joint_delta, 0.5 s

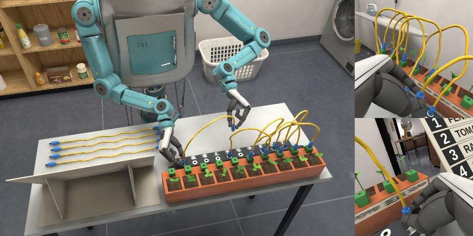R joints 24 -1 -52 81 -46 -59 136, 548 30 47, 65 52 -56, 65 -76 5, 1, tips 17 35 124, 16 57 126, 7 46 63. L joints 17 53 -41 129 -12 -69 138, 490 250 137, 66 -44 -61, -56 -83 -1, 3, tips 14 -33 124, 16 -57 125, 7 -45 62. Torso joints 332. Base. Camera 1203 -108 987, -68 13 -72, 20 98 -1

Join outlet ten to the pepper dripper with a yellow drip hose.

R499500502504507495491499t501537481i508463477m500500500 L500500500500500500500497t502482493i503518493m500500500 B500500500
